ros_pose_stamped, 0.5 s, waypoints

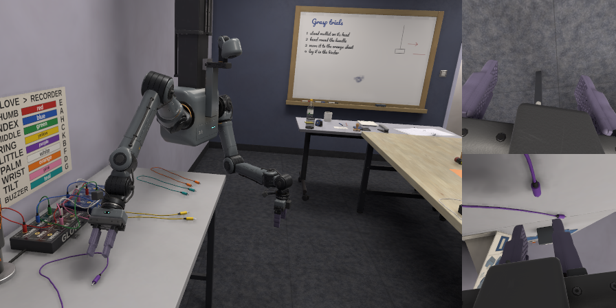R 226 -891 875, 26 -73 -63, 94 33 0, 32. L 489 48 615, 0 0 -100, 0 -100 0, 94. Base. Camera 896 -1538 1436, -38 88 -29, 91 41 5
right_pose: {position: {x: 0.2263, y: -0.8912, z: 0.8749}, orientation: {x: 0.522, y: 0.738, z: -0.246, w: 0.350}}
right_gripper: {position: 0.0318}
left_pose: {position: {x: 0.4895, y: 0.0484, z: 0.6146}, orientation: {x: 1.000, y: 0.000, z: 0.000, w: 0.000}}
left_gripper: {position: 0.0940}
base: {forward: 0.0000, left: 0.0000, turn_left: 0.000}

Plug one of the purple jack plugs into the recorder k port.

right_pose: {position: {x: 0.2346, y: -0.9095, z: 0.8489}, orientation: {x: 0.524, y: 0.716, z: -0.271, w: 0.374}}
left_pose: {position: {x: 0.4889, y: 0.0489, z: 0.6147}, orientation: {x: 1.000, y: 0.000, z: 0.000, w: 0.000}}
base: {forward: 0.0003, left: 0.0002, turn_left: 0.000}
